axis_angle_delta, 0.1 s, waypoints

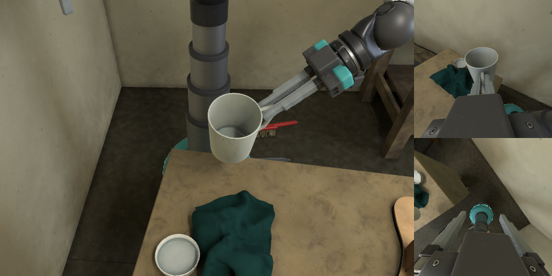R 401 13 1177, 0 0 -100, 0 -100 0, 80. L 248 403 1068, 73 -39 -56, -31 -92 24, 7. Camera 634 668 1473, -47 -51 -72, -73 68 0

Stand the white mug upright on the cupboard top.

right position: 0.0 0.0 0.0
left position: -2.9 0.8 -0.9; rotation: 0.51 -0.46 -0.73 8.9; gripper: 0.0
